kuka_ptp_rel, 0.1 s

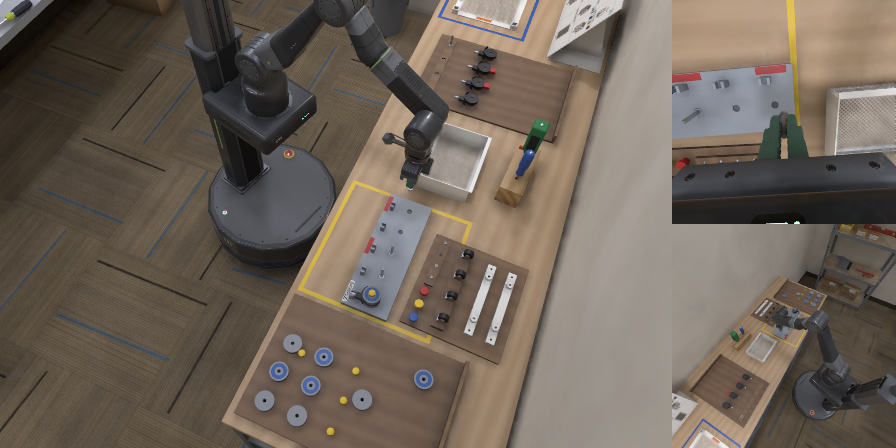R joints -6 47 73 0 60 -10, 633 -1 917, -1 0 -100, -27 96 1, 7. Torso joints 455. Base. Camera 1028 -820 2189, -32 39 -86, 77 64 0

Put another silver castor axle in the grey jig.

PTP_REL {A1 2.00, A2 1.51, A3 -2.02, A4 0.00, A5 0.51, A6 -2.00}
GRIP(0.0)
